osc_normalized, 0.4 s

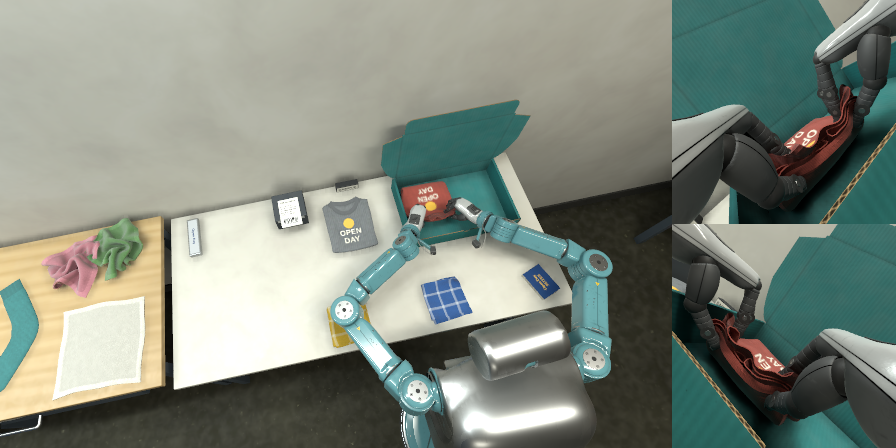R 733 -48 55, 37 34 -86, 80 35 48, 3, tips 15 33 126, 21 52 126, 4 51 127. L 737 53 56, 39 -33 -86, -82 30 -49, 5, tips 17 -25 123, 21 -45 124, 4 -45 124. Base. Camera 155 403 1344, 43 -3 -90, -17 -98 -5

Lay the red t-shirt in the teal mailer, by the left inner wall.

[-0.018, -0.003, -0.047, 0.031, -0.063, -0.001, 1.00, 0.000, 0.000, 0.000, 0.000, 0.000, 0.000, 0.000, 0.000, 0.000, -0.019, 0.001, -0.043, -0.023, -0.058, -0.007, 1.00, 0.000, 0.000, 0.000, 0.000, 0.000, 0.000, 0.000, 0.000, 0.000, 0.000, 0.000, 0.000]
